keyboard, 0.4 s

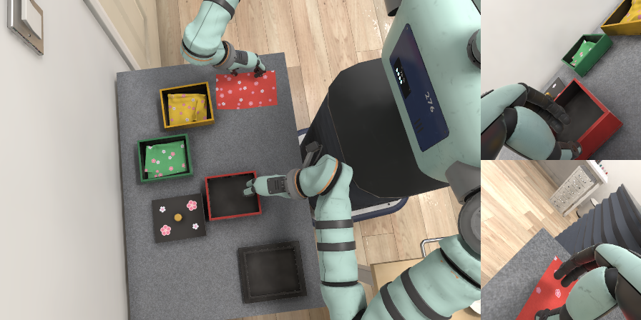R -1 887 425, 1 100 -1, 100 0 7, 41, tips 13 12 105, 18 66 106, 3 66 106. L 29 858 115, -21 98 -2, 97 21 10, 22, tips 13 -22 104, 18 -57 105, 4 -57 105. Base. Camera 918, -2 98 21, 100 2 0

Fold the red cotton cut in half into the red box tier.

R> x1 L> r8 w4
